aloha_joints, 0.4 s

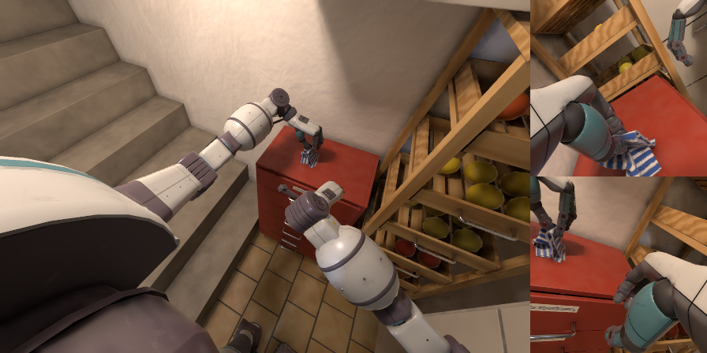R joints 32 20 -63 119 -21 -104 85, 529 30 183, 29 1 -96, 86 -44 25, 40, tips 21 28 153, 30 88 154, 6 88 154. L joints 48 26 -27 66 91 -81 -76, 753 157 202, 5 -33 -94, -6 94 -34, 0, tips 19 -47 154, 29 -64 155, 6 -62 154. Torso joints 568. Camera 94 36 812, 55 29 -78, 47 -88 0
[0.846, 0.448, -0.464, 1.144, 1.583, -1.411, -1.335, 0.00, 0.019, -0.047, 0.154, 0.029, -0.064, 0.155, 0.006, -0.062, 0.154, 0.560, 0.341, -1.105, 2.079, -0.366, -1.811, 1.476, 0.33, 0.021, 0.028, 0.153, 0.030, 0.088, 0.154, 0.006, 0.088, 0.154, 0.568]

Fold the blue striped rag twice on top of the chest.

[0.884, 0.435, -0.533, 1.162, 1.492, -1.410, -1.249, 0.00, 0.025, -0.080, 0.140, 0.029, -0.043, 0.146, 0.007, -0.053, 0.149, 0.560, 0.341, -1.105, 2.078, -0.366, -1.811, 1.476, 0.33, 0.021, 0.028, 0.153, 0.030, 0.088, 0.154, 0.006, 0.088, 0.154, 0.568]
